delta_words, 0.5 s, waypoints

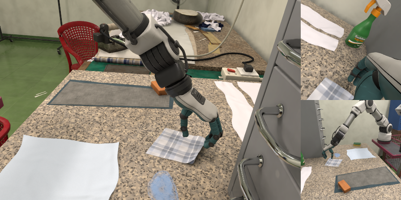R 144 382 494, 1 100 0, 94 0 -34, 43, tips 15 18 124, 21 76 125, 4 76 125, -13 76 122. Camera 434, 3 50 87, 100 -6 0

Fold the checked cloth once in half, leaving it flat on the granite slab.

R left 49 up 8 away 20 cw 1 open 1t500500500i500500500m500500500r500501500
